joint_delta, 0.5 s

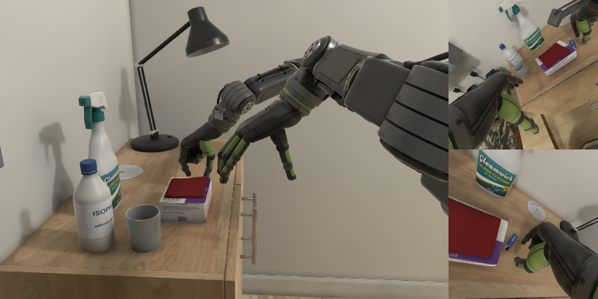R joints 106 38 -112 87 68 -64 72, 615 -221 41, -1 0 -100, 97 -25 -1, 20, tips 15 22 125, 15 71 125, 6 44 74, -10 40 66, -21 39 60. L joints 111 28 -89 111 -106 89 -96, 466 44 150, 0 0 -100, -100 0 0, 96, tips 15 12 123, 21 -106 124, 4 -106 125, -13 -107 122, -28 -104 102. Torso joints 213. Camera 484 678 405, 6 -95 -32, -100 -7 0

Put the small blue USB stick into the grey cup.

R478535530478582607232499t500500500i499500501m500500500r500500500l500500500 L500500500499500500500500
